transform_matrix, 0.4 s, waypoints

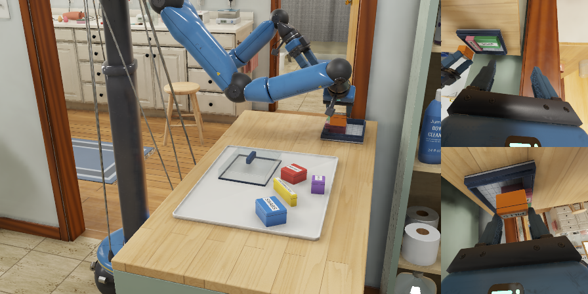R 636 -308 101, 25 60 -76, -92 38 0, 52. L 605 -40 187, 51 -39 -77, 60 80 0, 70. Base. Camera 154 -1770 611, 5 92 -39, 100 -6 -2
right matrix: -0.295 -0.923 0.246 0.636 -0.704 0.385 0.597 -0.308 -0.645 0.003 -0.764 0.101; gripper: 0.052
left matrix: -0.613 0.600 0.514 0.605 0.459 0.800 -0.386 -0.040 -0.643 -0.001 -0.766 0.187; gripper: 0.070
base: 0.000 0.000 0.000

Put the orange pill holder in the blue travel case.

right matrix: -0.296 -0.923 0.246 0.637 -0.704 0.385 0.596 -0.306 -0.645 0.003 -0.764 0.094; gripper: 0.035
left matrix: -0.622 0.595 0.510 0.605 0.452 0.804 -0.386 -0.039 -0.639 -0.009 -0.769 0.187
base: 0.000 0.001 0.000
